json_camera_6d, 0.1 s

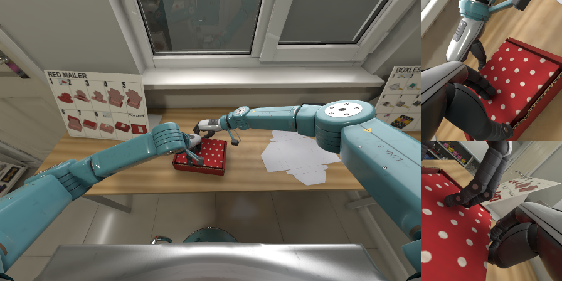R -47 -14 653, -37 49 79, -91 -36 -21, 5, tips 15 37 125, 21 57 126, 4 56 126. L -65 62 555, -4 68 73, -31 69 -65, 56, tips 15 -10 125, 20 -81 125, 4 -82 125. Base. Head 0 54. Camera 1308, 0 -58 -81
{"right": {"position": [-0.047, -0.014, 0.653], "rotation": [-0.178, 0.794, -0.581, -0.910, -0.357, -0.209], "gripper": 0.005, "thumb": [0.015, 0.037, 0.125], "index": [0.021, 0.057, 0.126], "middle": [0.004, 0.056, 0.126]}, "left": {"position": [-0.065, 0.062, 0.555], "rotation": [0.952, 0.248, -0.182, -0.305, 0.692, -0.655], "gripper": 0.056, "thumb": [0.015, -0.010, 0.125], "index": [0.020, -0.081, 0.125], "middle": [0.004, -0.082, 0.125]}, "base": [0.000, 0.000, 0.000], "head": [-0.002, 0.948]}

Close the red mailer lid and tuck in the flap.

{"right": {"position": [-0.047, -0.014, 0.653], "rotation": [-0.177, 0.794, -0.582, -0.911, -0.357, -0.209], "gripper": 0.004, "thumb": [0.015, 0.037, 0.125], "index": [0.022, 0.057, 0.125], "middle": [0.004, 0.056, 0.126]}, "left": {"position": [-0.065, 0.067, 0.560], "rotation": [0.951, 0.250, -0.182, -0.306, 0.677, -0.670], "gripper": 0.063, "thumb": [0.015, -0.010, 0.125], "index": [0.022, -0.089, 0.125], "middle": [0.004, -0.086, 0.125]}, "base": [0.000, 0.000, 0.000], "head": [-0.001, 0.948]}
